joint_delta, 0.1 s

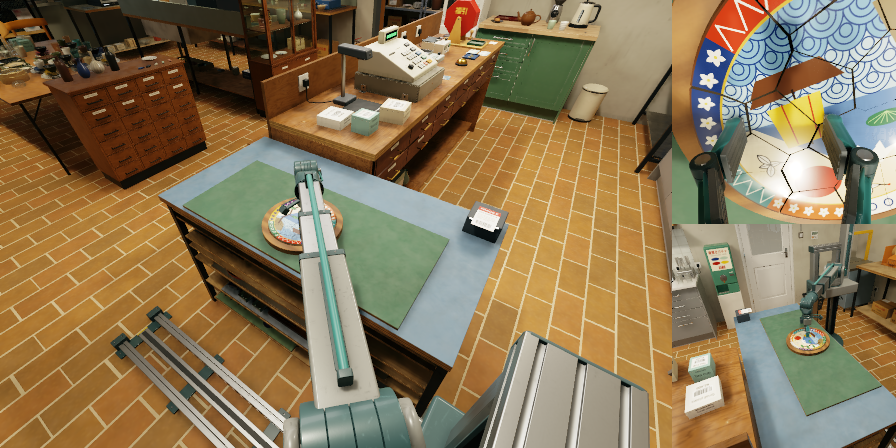R joints 45 88 123 124 0 -89 -120, 552 -497 849, 0 1 -100, 97 -26 0, 63. Torso joints 605. Base. Camera 4 103 1601, 43 -60 -68, -81 -59 0

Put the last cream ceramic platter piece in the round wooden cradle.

R500505499499499500500500 B500500500
